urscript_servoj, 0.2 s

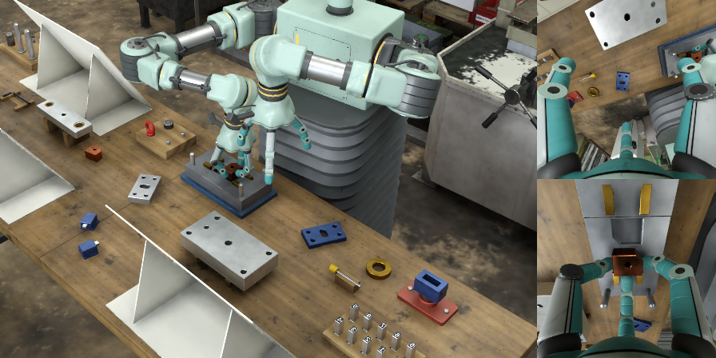R joints 89 25 -91 126 -127 111 105, 363 -76 71, 0 -4 -100, -77 64 -2, 28, tips 0 -27 146, 26 16 147, -7 5 140. L joints 115 27 -90 94 -109 123 -64, 478 111 280, 0 0 -100, 0 -100 0, 142, tips 0 82 147, 71 -41 147, -71 -41 147. Torso joints 355. Camera 1532 830 1243, -64 -44 -63, -57 82 1
servoj([1.5609, 0.4412, -1.5944, 2.2077, -2.2200, 1.9421, 1.8308]) # right
rq_move(205) # right
set_thumb([0.000, -0.027, 0.146]) # right
set_index([0.026, 0.016, 0.147]) # right
set_middle([-0.007, 0.005, 0.140]) # right
servoj([2.0092, 0.4693, -1.5791, 1.6398, -1.9103, 2.1447, -1.1117]) # left
rq_move(0) # left
set_thumb([0.000, 0.082, 0.147]) # left
set_index([0.071, -0.041, 0.147]) # left
set_middle([-0.071, -0.041, 0.147]) # left
set_torso([0.355])

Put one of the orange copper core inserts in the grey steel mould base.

servoj([1.5579, 0.4398, -1.5974, 2.2080, -2.2241, 1.9411, 1.8328]) # right
rq_move(233) # right
set_thumb([0.000, -0.009, 0.139]) # right
set_index([0.009, -0.006, 0.136]) # right
